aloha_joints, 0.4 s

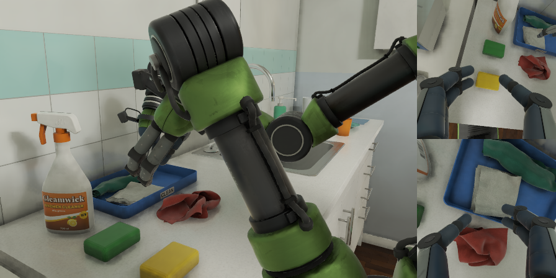R joints 5 45 73 36 -113 82, 733 -228 115, 25 -11 -96, 23 -96 17, 48, tips 0 -33 145, 12 33 147, -12 32 146. L joints -7 20 131 49 -105 113, 556 60 221, 54 -20 -82, -13 -98 15, 40, tips 0 29 146, 12 -28 146, -12 -28 147. Torso joints 623. Base. Camera 325 497 381, 30 -92 -24, -95 -31 1
[-0.129, 0.346, 2.285, 0.857, -1.824, 1.975, 0.32, 0.000, 0.029, 0.146, 0.012, -0.028, 0.146, -0.012, -0.028, 0.147, 0.082, 0.782, 1.281, 0.621, -1.972, 1.434, 0.38, 0.000, -0.033, 0.145, 0.012, 0.033, 0.147, -0.012, 0.032, 0.146, 0.623, 0.000, 0.000, 0.000]

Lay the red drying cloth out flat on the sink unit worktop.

[-0.130, 0.351, 2.285, 0.857, -1.827, 1.980, 0.32, 0.000, 0.029, 0.146, 0.012, -0.028, 0.146, -0.012, -0.028, 0.147, 0.082, 0.738, 1.234, 0.600, -1.897, 1.378, 0.38, 0.000, -0.033, 0.146, 0.012, 0.032, 0.147, -0.012, 0.032, 0.146, 0.664, 0.000, 0.000, 0.000]
